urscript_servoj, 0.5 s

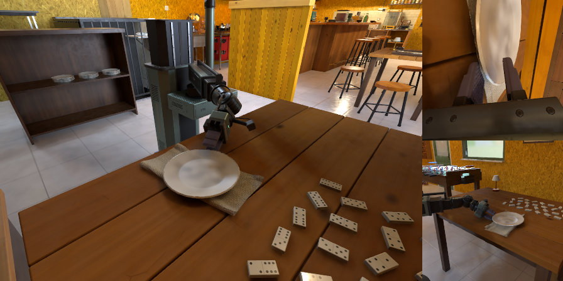R joints 29 45 32 -53 -45 -28, 533 -382 32, 35 -83 -42, 17 -39 91, 30. Torso joints 390. Camera 906 -750 359, -62 61 -50, 70 71 1
servoj([0.5022, 0.045, 0.032, -0.9233, -0.7795, -0.4950])
rq_move(173)
set_torso([0.390])

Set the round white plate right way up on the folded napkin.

servoj([0.4380, 0.027, 0.015, -1.0190, -0.8121, -0.4039])
rq_move(157)
